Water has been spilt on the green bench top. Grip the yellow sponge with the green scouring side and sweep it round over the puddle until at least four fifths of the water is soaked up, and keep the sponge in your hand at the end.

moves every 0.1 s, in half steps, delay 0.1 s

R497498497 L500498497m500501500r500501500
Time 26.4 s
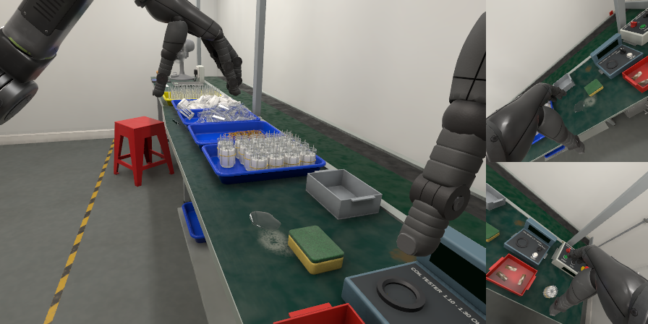C522 R533523286500600500595500531096t515488623i521606624m504606625r487607622l472604602e521491201 L482523376500600500405500469096t515512623i521394624m504394625r487393622l472396602e400525379

L510504496t500496501i500505501m500505500r500505500l500503502
L526516495
R500498497 L550534494i500505501m500505500r500505500l500503502
L572552491t500495500i500504500m500505500r500505500l500504502
L586564492t500487502i500506501m500503500
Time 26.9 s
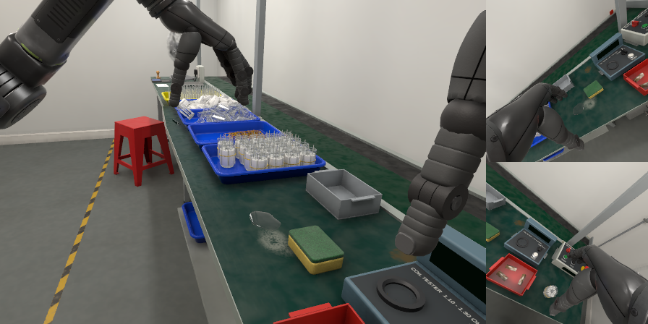C522 R533523286500600500595500531096t515488623i521606624m504606625r487607622l472604602e521491201 L490530375500600500405500469092t515507624i521401626m504400625r488400622l472399604e406528380

L591566490501498499500t500497500i500502500m500502500r500502500l500501501
L588568490t500489501i500505501m500504500l500501500
L588570490t500504499i500499499m500501500
L585572490
L585574490i500497499
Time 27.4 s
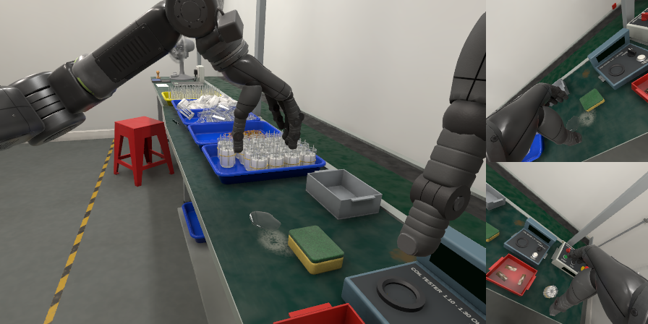C522 R533523286500600500595500531096t515488623i521606624m504606625r487607622l472604602e521491201 L513547374500600500405500468082t515501625i521404625m504403625r488402622l473405607e421536379

L581578492
L579580493501498499500
L571586493e548532484
L562588493e540532484
L545584495e527530485
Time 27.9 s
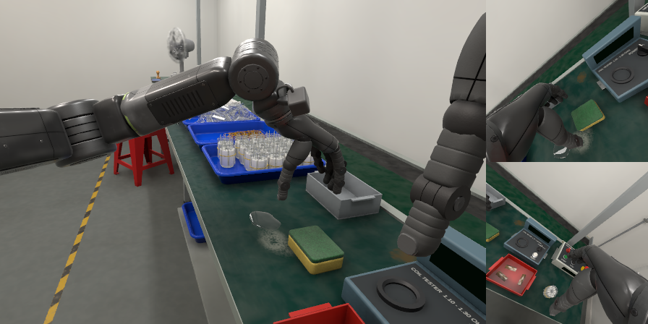C522 R533523286500600500595500531096t515488623i521606624m504606625r487607622l472604602e521491201 L531568372499600500405499468086t515504624i521403625m504403625r488402622l473406607e434544375

L527568496
L511544497
hold
hold
L499496499
